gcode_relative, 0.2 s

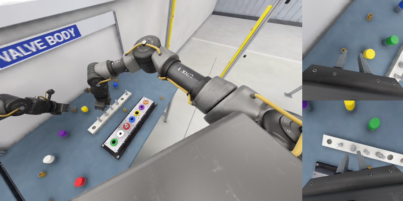R 561 95 107, 13 23 -96, 87 -49 -1, 26. L 688 303 78, 43 -28 -86, -54 -84 1, 33. Base. Camera 117 -29 657, 54 -26 -80, -43 -90 0

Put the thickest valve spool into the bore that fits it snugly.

T1 G91 G1 X1.1 Y1.2 Z-5.2
T2 G91 G1 X5.6 Y17.8 Z-16.9 A0.3 B0.0 C1.6 S33.4
